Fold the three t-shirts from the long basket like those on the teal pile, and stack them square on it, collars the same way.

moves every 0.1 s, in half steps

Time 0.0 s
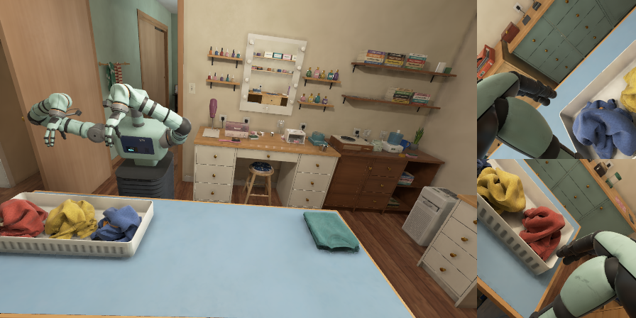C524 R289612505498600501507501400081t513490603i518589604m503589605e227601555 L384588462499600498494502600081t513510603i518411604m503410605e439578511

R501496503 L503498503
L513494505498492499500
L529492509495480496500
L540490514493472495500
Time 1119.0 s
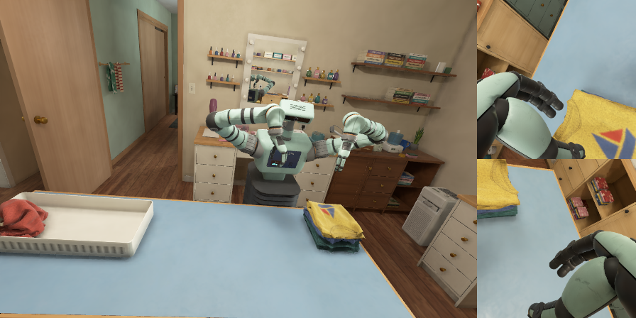C524 R548592467486597521550525417044t512511604i518568606m503568605e476565502 L624594467507597521536478591044t512489605i517432605m504432605e686563518

B498445500
B498442500
B498440500
B497438500
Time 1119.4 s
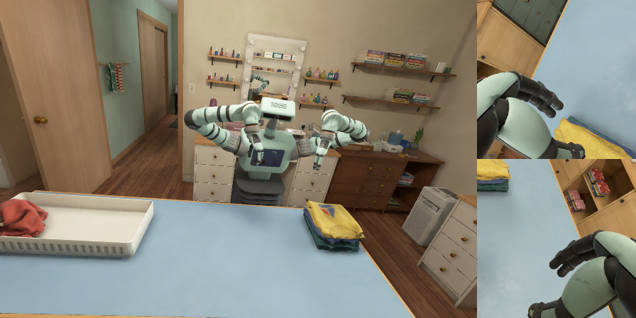C524 R522592465486597521550525417044t512511604i518568606m503568605e451565501 L598594466507597521536478591044t512489605i517432605m504432605e661563517

B497436500
B498434500
B498433500
B497431500
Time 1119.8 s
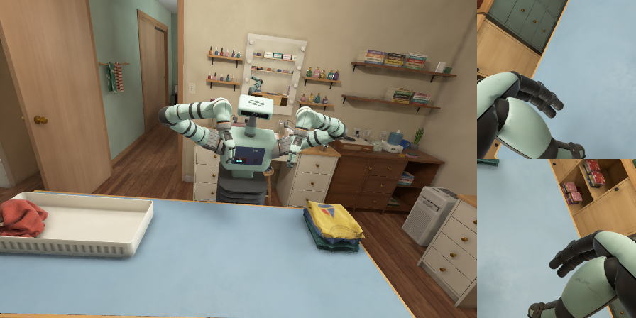C524 R492592464486597521550525417044t512511604i518568606m503568605e421565500 L569594465507597521536478591044t512489605i517432605m504432605e631563516

B497429499
B497429499
B497428500
B497427500
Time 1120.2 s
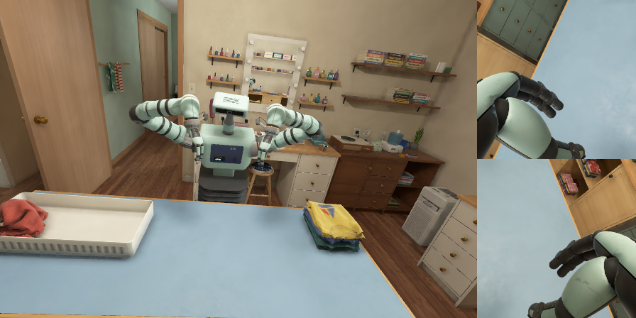C524 R460592463486597521550525417044t512511604i518568606m503568605e389565499 L537594464507597521536478591044t512489605i517432605m504432605e599563514

B497427500
B497427500
B497426500
B497426500
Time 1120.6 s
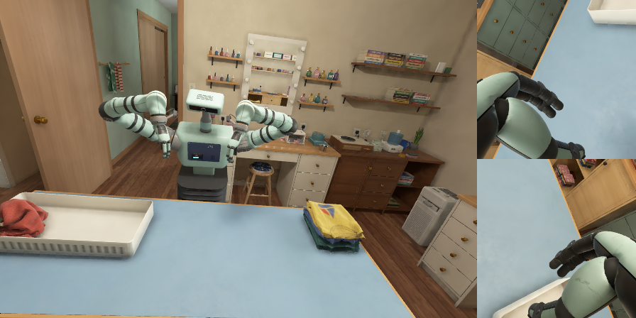C524 R427592462486597521550525417044t512511604i518568606m503568605e356565498 L504594463507597521536478591044t512489605i517432605m504432605e566563513

B497426500
B498427500
B498428500
R502498501 B497428499
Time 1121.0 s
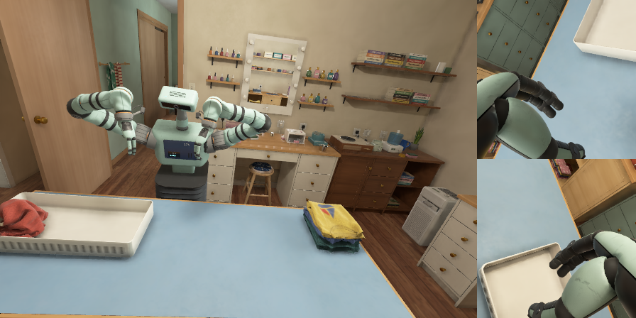C524 R394592461486597521550525417044t512511604i518568606m503568605e323565497 L470594461507597521536478591044t512489605i517432605m504432605e533563512

B497429499
B497431500
B497432500
B497434500
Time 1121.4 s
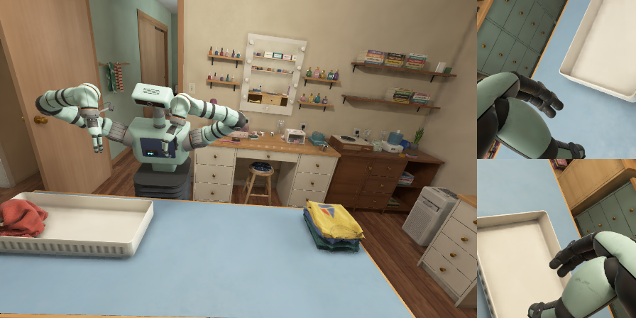C524 R362592460486597521550525417044t512511604i518568606m503568605e292565496 L439594460507597521536478591044t512489605i517432605m504432605e502563511

B498436500
B498437500
B498439500
B498442500
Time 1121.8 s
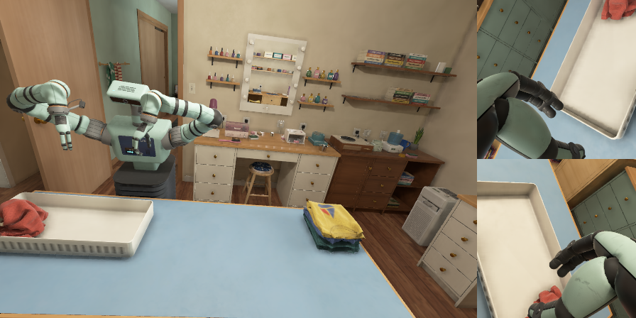C524 R334592458486597521550525417044t512511604i518568606m503568605e263565494 L411594459507597521536477591044t512489605i517432605m504432605e473563509

B498445500
B498447500
B498450500
B498452500
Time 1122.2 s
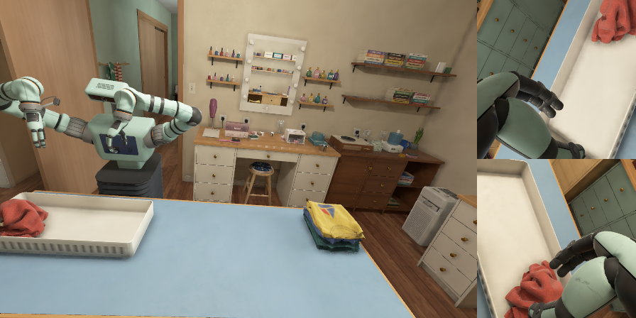C524 R310592458486597521550525417044t512511604i518568606m503568605e239565494 L387594458507597521536478591044t512489605i517432605m504432605e449563508

B498455500
B498458500
B498461499
B499465499
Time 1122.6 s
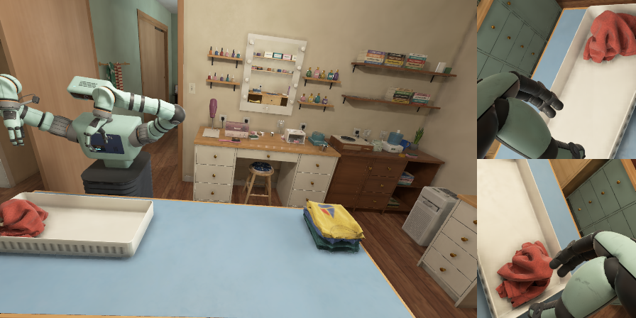C524 R290592457486597521549525417044t512511604i518568606m503568605e220565493 L367594458507597521536477591044t512489605i517432605m504432605e430563508

B499469500
B499472500
B499475500
B499479500
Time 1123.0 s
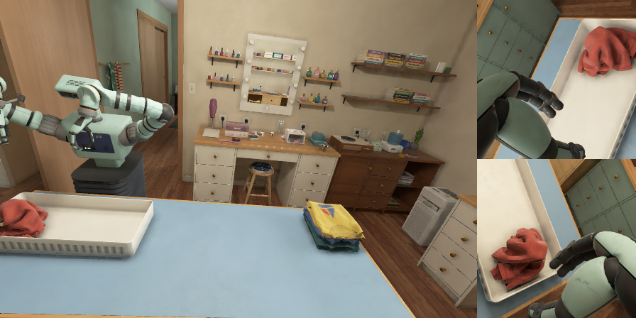C524 R278592456486597521549525417044t512511604i518568606m503568605e207565493 L354594457507597521536477591044t512489605i517432605m504432605e417563507

B499482500
B499486500
B500490500
B500494500
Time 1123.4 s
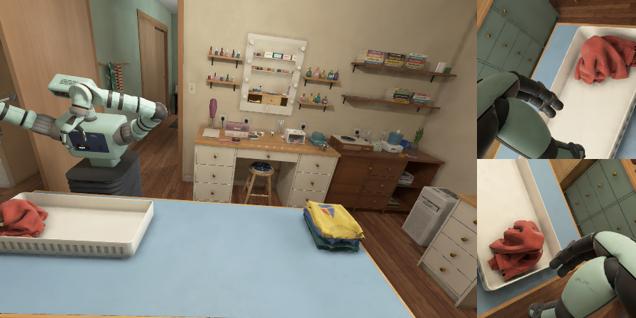C524 R271592456486597521549525417044t512511604i518568606m503568605e201565492 L348593457508597521536478591044t512489605i517432605m504432605e411563507

hold
hold
hold
hold
